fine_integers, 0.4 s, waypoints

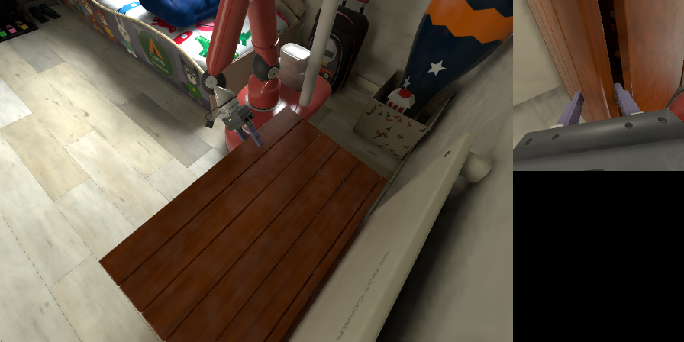R 387 230 532, 1 77 -64, -1 -64 -77, 56. Camera 772 548 1150, -42 -33 -84, -66 75 4
38723,23019,53211,-22601,158,-79,5640

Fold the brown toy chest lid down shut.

38672,21894,51292,-22634,192,-76,5615
